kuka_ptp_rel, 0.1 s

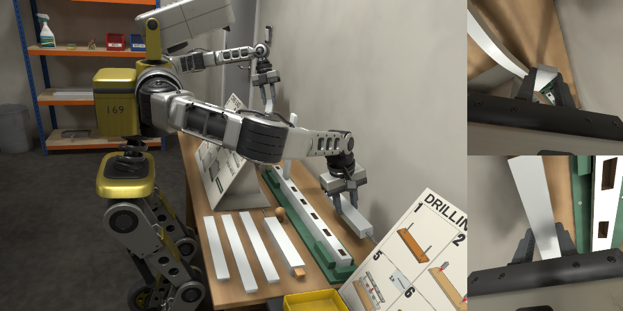R joints 91 55 -105 88 -100 60 -53, 546 -320 86, 32 1 -95, -95 -1 -32, 35. L joints 84 60 -72 87 -81 86 80, 507 299 216, 16 -32 -94, 77 -55 32, 29. Torso joints 398. Base. Camera 43 -1019 588, 22 88 -41, 98 -21 5

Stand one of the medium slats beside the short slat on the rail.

R: PTP_REL {A1 0.37, A2 0.80, A3 0.09, A4 1.01, A5 -0.06, A6 0.43, A7 0.13}
R: GRIP(25.7)
L: PTP_REL {A1 1.11, A2 -0.14, A3 0.10, A4 2.22, A5 -1.97, A6 0.23, A7 -0.33}
L: GRIP(19.4)
